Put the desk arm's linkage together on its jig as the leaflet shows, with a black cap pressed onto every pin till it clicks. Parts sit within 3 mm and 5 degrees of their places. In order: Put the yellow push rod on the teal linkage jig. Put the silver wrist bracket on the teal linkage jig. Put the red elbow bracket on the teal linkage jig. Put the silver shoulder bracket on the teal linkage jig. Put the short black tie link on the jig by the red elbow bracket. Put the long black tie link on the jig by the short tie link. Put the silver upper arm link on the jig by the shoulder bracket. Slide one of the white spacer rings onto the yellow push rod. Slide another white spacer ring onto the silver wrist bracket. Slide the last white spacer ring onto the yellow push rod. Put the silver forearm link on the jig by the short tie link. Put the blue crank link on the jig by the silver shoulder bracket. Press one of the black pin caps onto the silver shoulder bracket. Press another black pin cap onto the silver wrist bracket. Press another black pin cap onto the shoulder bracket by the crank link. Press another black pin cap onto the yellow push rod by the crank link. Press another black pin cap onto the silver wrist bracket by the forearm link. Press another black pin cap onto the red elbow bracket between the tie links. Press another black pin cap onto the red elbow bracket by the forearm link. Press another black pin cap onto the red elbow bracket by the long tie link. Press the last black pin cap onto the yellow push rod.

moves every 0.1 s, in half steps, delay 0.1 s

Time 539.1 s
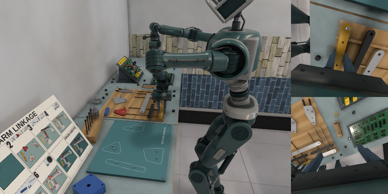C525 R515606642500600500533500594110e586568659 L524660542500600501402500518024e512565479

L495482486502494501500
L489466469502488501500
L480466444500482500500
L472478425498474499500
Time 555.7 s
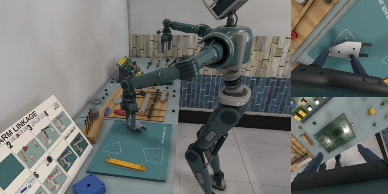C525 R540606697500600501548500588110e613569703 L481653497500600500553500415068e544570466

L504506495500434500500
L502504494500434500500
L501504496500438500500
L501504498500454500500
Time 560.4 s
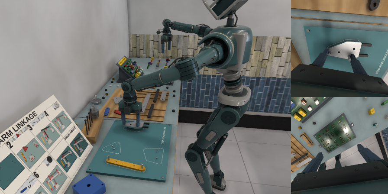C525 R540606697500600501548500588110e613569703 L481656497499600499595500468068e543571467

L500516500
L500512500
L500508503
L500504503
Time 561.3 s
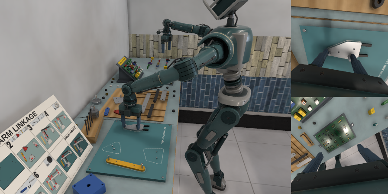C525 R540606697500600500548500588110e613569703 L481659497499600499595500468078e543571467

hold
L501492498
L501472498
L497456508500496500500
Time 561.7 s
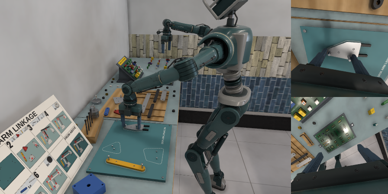C525 R540606697500600501548500588110e613569703 L481657497499600499595500468077e543571467

L489452524500490500500
L483464542501482498503
L474478563501472498500
L470488575500466500500
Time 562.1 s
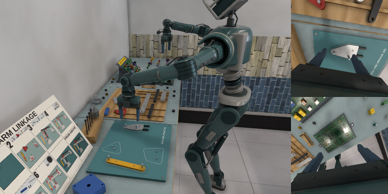C525 R540606697500600501548500588110e613569703 L477649508500600499599500484080e540571469

L467494578500466500500
L467498578500464500500e448502548
L467500578500464500500
L467500578502466501500
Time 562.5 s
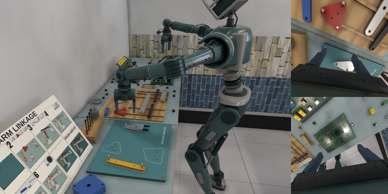C525 R540606697500600501548500588110e613569703 L471648522500600499600500507080e529572480

L469502580502466501500
L467504578500464500500
L467506578500464500500
L469514572500468500500
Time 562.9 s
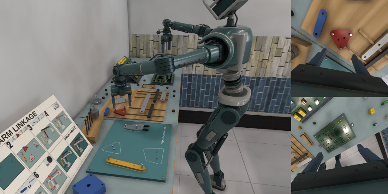C525 R540606697500600501548500588110e613569703 L464649540500600500594500533080e520574493

L476524560500474500500
L484524541502482501500
hold
hold
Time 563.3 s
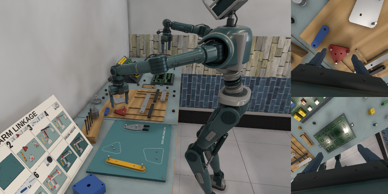C525 R540606697500600501548500588110e613569703 L461653549500600500589500546080e516576502

hold
L499516502499500502500
L499532502
L499538502
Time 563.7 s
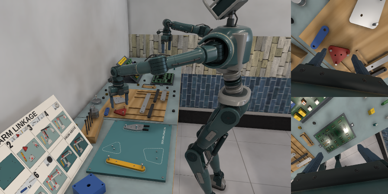C525 R540606697500600500548500588110e613569703 L461656549499600500589501546080e516578502

L498534499500500500478
L500522500
hold
hold
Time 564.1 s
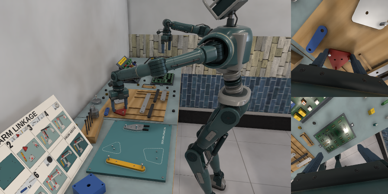C525 R540606697500600501548500588110e613569703 L460661549499600500589501546066e516580504

L500502500
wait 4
L499482494500502500500
L496462482500510500500
L492460458500524500500
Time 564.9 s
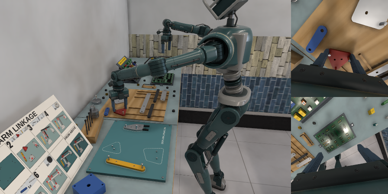C525 R540606697500600500548500588110e613569703 L460658548499600500590501544066e516578502

L487470435500538500500
L486482416500548500500
L488490407500552500500
L492496403500556500500
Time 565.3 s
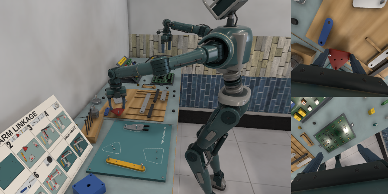C525 R540606697500600500548500588110e613569703 L458653533499600500599501516066e520576493

L494498400500560500500
L497500396500560500500
L501500394500560500500
L507498396500562500500
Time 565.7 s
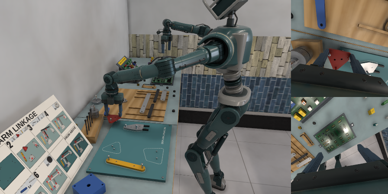C525 R540606697500600500548500588110e613569703 L456653511500600500596500473066e525576485

L511498397499562502500
L513498399499562502500
L518500398500562500500
L521500400500562500500
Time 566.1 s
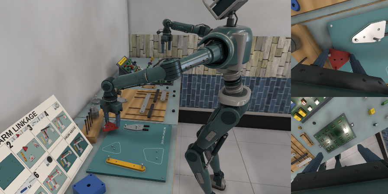C525 R540606697500600500548500588110e613569703 L458653489499600500574500433066e531575478

L525500403499560502500
L528500408499556502500
L530504412500552500500
L527510425500546500500
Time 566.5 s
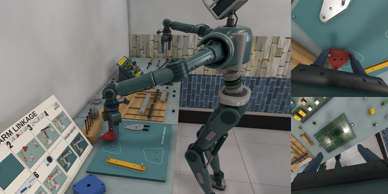C525 R540606697500600500548500588110e613569703 L464653468499600500540500408066e536574473

L522514442499538502500
L513510467497522500500
hold
hold
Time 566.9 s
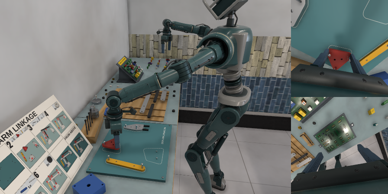C525 R540606697500600501548500588110e613569703 L468655458499600500519500402066e538575471

hold
L500500500502500501500
hold
L503506500500500500500
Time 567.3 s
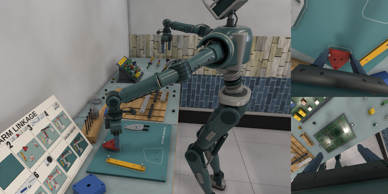C525 R540606697500600501548500588110e613569703 L468655458499600500518500402066e538575471

L503512500
L503516500
L500514500
L500510500
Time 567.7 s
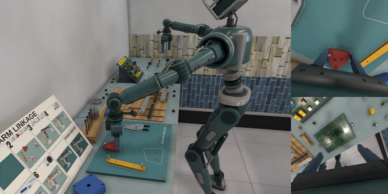C525 R540606697500600501548500588110e613569703 L468658458499600500518500402066e537576472

L500508500500502500500
hold
L500502500
hold
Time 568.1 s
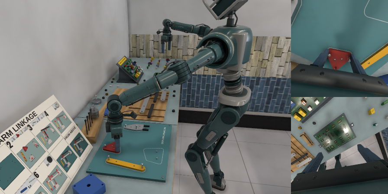C525 R540606697500600500548500588110e613569703 L468660458500600500518500402066e537576472

hold
L500502500500500500514
L500502500500500500509
L500502500
hold
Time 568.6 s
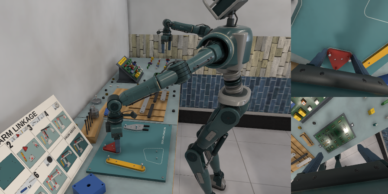C525 R540606697500600500548500588110e613569703 L468660458500600499518500402075e537576472

L500490500
L500468500
L499450512500506500500
L500448533500518500500
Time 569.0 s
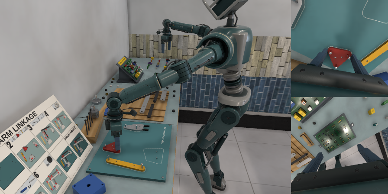C525 R540606697500600501548500588110e613569703 L468654459499600499516500401075e539574470

L498460559500534500506
L494476579500548500500
L494490596501558498500
L494496606501562498500
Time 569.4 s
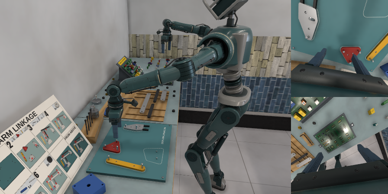C525 R540606697500600501548500588110e613569703 L467648475499600500483500401081e540572469

L493498611500564500500e478498516
L492500612500566500500e473498522
L492500612501568498500
L493502611501566498500
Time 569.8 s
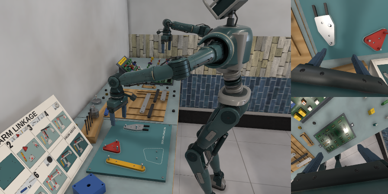C525 R540606697500600501548500588110e613569703 L466647499500600500438499421081e535572474

L493502614500566500500
L493500614500566500500
L493500614500566500500
L492500612500566500500
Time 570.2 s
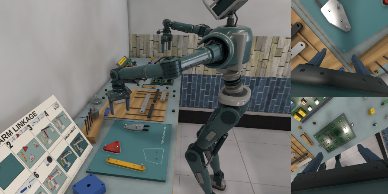C525 R540606697500600501548500588110e613569703 L465647526499600499406499466081e526574483

L492500612501566498500
L493500611501566498500e459502567
L494500612502566501500
L492500612502566501500
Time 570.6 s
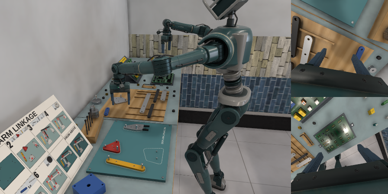C525 R540606697500600501548500588110e613569703 L464647547500600500400500509081e518575497

L492500612500566500500
L493502611500566500500
L494504609502564501500
L493508604502560501500
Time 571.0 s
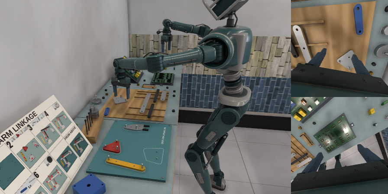C525 R540606697500600501548500588110e613569703 L462648571500600500417500555081e512577516

L494518589500554500500
L496530570500544500500
L497530546500528500500
L498514522502512501500
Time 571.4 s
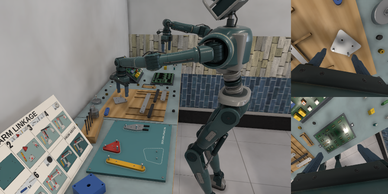C525 R540606697500600501548500588110e613569703 L461653587500600500439500579081e511581533

hold
hold
hold
L500514497
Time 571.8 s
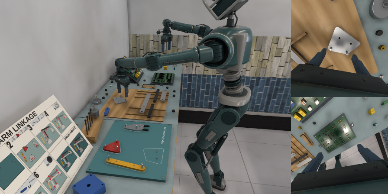C525 R540606697500600501548500588110e613569703 L462653588499600500440499580081e511581533

L500528497
L501536498500502500500
L500530500500502503478
L501520498
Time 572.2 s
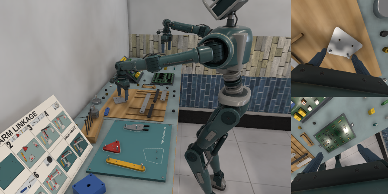C525 R540606697500600500548500588110e613569703 L462659587499600500440499580081e512584534

hold
hold
L500500500
hold
L500500500500500500492
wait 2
L500478497
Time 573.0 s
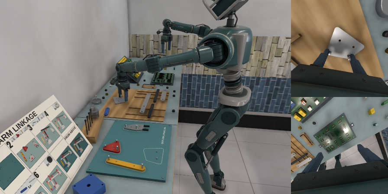C525 R540606697500600501548500588110e613569703 L462660587498600500440499580066e512585534

L503454490500496500500
L508444471500484500500
L516452447500472500500
L521466427501460498500
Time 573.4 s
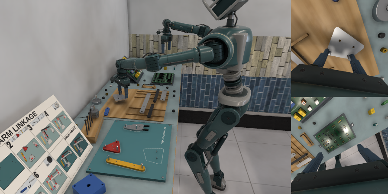C525 R540606697500600500548500588110e613569703 L463652583498600500434499575066e511579523

L526478414500452497500
L531490405498448499500
L531496400500446500500
L531500398500444500500
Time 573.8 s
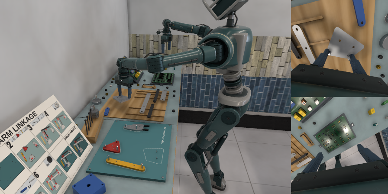C525 R540606697500600500548500588110e613569703 L468648564498600500412499547066e516577503

L531498398498444499500
L531498398498444499500e544482420
L531500398500444500500
L531500398500444500500
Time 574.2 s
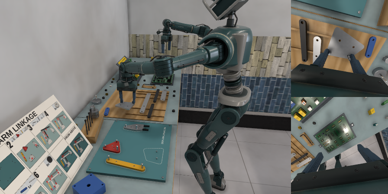C525 R540606697500600500548500588110e613569703 L475648542499600500400499507066e525574484

L532500396498444499500
L531498398498444499500
L531498398500444500500
L531498398500444500500
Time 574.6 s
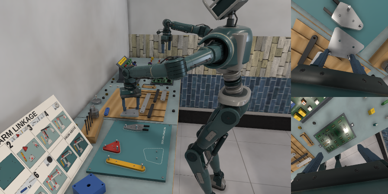C525 R540606697500600500548500588110e613569703 L481648519499600500406499465066e539571470

L531498398500444500500
L533500399500446500500
L533500399498446499500
L531498398498444499500
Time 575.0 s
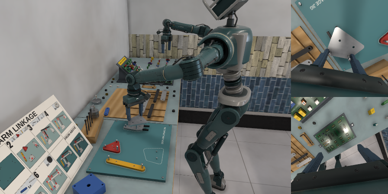C525 R540606697500600500548500588110e613569703 L488648497499600500428499430066e552568461

L531498398500444500500
L532500396500444500500
L531500398500444500500
L530500399498446499500e544494486
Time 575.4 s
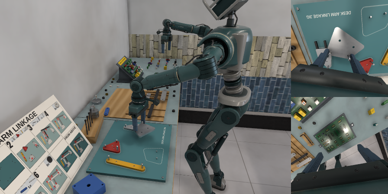C525 R540606697500600500548500588110e613569703 L494648475500600500463500407066e564564457

L530500402498448499500
L529508406500448500500
L529516414499452502500
L521528433499464502500
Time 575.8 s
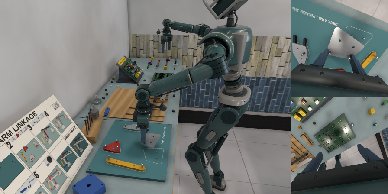C525 R540606697500600500548500588110e613569703 L501649454500600500502500400066e570564455

L514538453498474499500
L506528476498486499500
L502508491
hold
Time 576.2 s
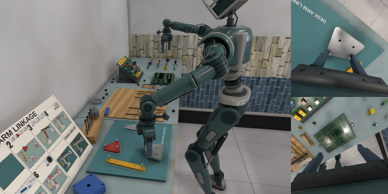C525 R540606697500600501548500588110e613569703 L503655445500600499518499402066e569564455

hold
L500506500
L500512500
L500514500
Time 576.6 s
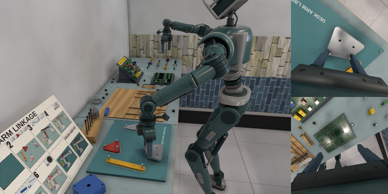C525 R540606697500600501548500588110e613569703 L503656445500600499518499402066e568564455

L500512500
L500510500
L500508500
L500506500
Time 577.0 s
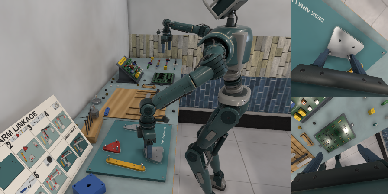C525 R540606697500600501548500588110e613569703 L503659445500600499518499402066e567565456

hold
hold
L500502500500500500514
L500502500500500500509
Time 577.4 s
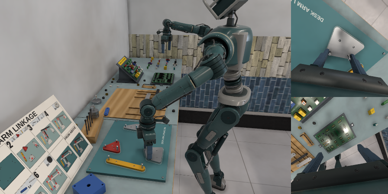C525 R540606697500600500548500588110e613569703 L503659445500600499518499402070e567565456

hold
hold
L500488500
L500466500
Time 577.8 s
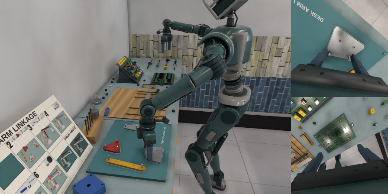C525 R540606697500600501548500588110e613569703 L503659445500600499518499402075e567565456

L501452511500506500500e528496494
L503452532500518500500
L502462557500530500460
L503476578500542500460
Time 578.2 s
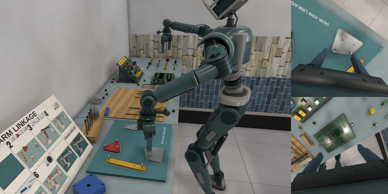C525 R540606697500600501548500588110e613569703 L503649452499600499506499400069e573563454

L502488592501552498465
L503496601501558498500
L504500606500560500500e489506501
L502500608500560500500
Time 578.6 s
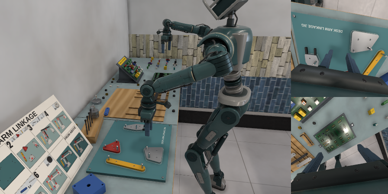C525 R540606697500600501548500588110e613569703 L504647473499600499465499406034e572562455

L502500608501558498500
L502502608501560498500
L504502609500560500500
L504500609500560500500
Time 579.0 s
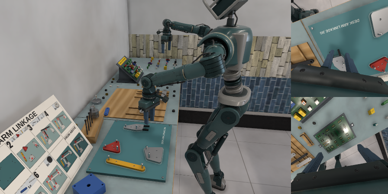C525 R540606697500600501548500588110e613569703 L505647497499600499428499431034e563564457

L502500608501560498500
L502500608501560498500
L504502606500560500500
L504502606502558501500
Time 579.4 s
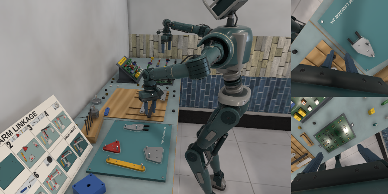C525 R540606697500600501548500588110e613569703 L506647520499600500405499470034e550568463

L503508604501556498500
L501514597501552498500
L500526581500544500500e441520548
L502540560502532501500e453516545
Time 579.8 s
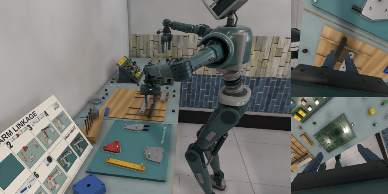C525 R540606697500600501548500588110e613569703 L507651540500600500400500508034e535574473

L500538536502520501500
L502520514
L502506501500502500500
hold
